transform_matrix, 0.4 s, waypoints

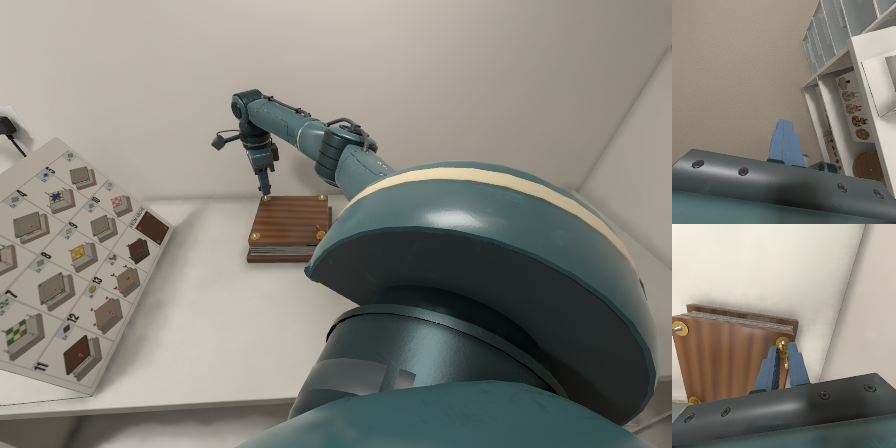R 515 -583 98, 0 0 -100, 75 -66 0, 13. L 428 251 203, 37 -1 -93, -1 -100 0, 0. Base. Head -64 40. Camera 66 -77 523, 33 -69 -64, -90 -43 0
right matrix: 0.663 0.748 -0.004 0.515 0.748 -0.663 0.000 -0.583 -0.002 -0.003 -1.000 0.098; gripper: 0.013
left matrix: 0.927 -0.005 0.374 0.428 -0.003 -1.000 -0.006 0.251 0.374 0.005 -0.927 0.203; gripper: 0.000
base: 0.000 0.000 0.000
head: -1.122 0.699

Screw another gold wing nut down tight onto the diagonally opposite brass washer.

right matrix: 0.663 0.748 -0.003 0.516 0.748 -0.663 0.001 -0.583 -0.002 -0.003 -1.000 0.091; gripper: 0.008
